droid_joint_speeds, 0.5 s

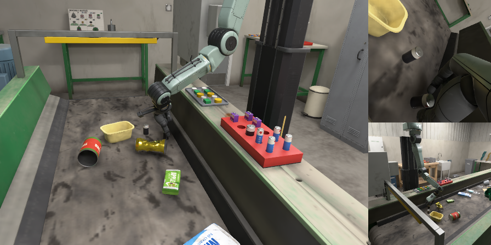R joints -15 9 55 -31 -94 105, 401 -21 46, -34 0 -94, -1 -100 0, 23, tips 19 27 149, 20 85 150, 8 53 90, -13 49 80. Torso joints 827. Base. Camera 681 1051 590, -30 -86 -41, -95 30 5

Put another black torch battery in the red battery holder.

[0.00, 0.00, 0.00, 0.00, 0.00, 0.00, 0.93, 0.000, 0.019, 0.000, 0.003, -0.020, 0.002, 0.000, 0.000, 0.000, 0.000, 0.000, 0.000, 0.000, 0.000, 0.000, 0.000]
